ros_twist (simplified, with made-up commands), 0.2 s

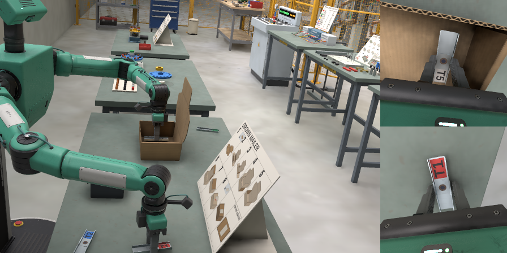R 696 -626 13, 0 0 -100, 35 -94 0, 34. L 617 133 26, 0 0 -100, -18 98 0, 29. Base. Camera 782 -1588 760, -1 93 -36, 100 4 8

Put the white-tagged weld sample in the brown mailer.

right_twist: {linear: {x: 0.000, y: 0.000, z: 0.000}, angular: {x: -0.01, y: 0.02, z: -0.01}}
right_gripper: {position: 0.018}
left_twist: {linear: {x: -0.003, y: 0.002, z: -0.030}, angular: {x: 0.02, y: 0.01, z: 0.00}}
left_gripper: {position: 0.044}
cmd_vel: {linear: {x: 0.000, y: 0.000}, angular: {z: 0.00}}
